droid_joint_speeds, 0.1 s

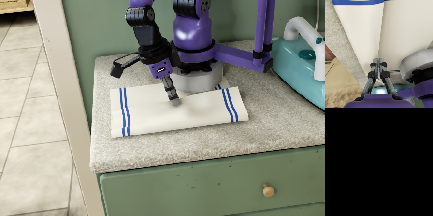R joints -1 4 142 -15 45 56, 157 56 874, -21 18 -96, -71 -71 2, 2. Camera 733 515 1356, -62 -54 -57, -62 78 -6

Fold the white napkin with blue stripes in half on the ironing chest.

[0.19, 0.19, 0.12, 0.27, 0.03, -0.32, 1.00]
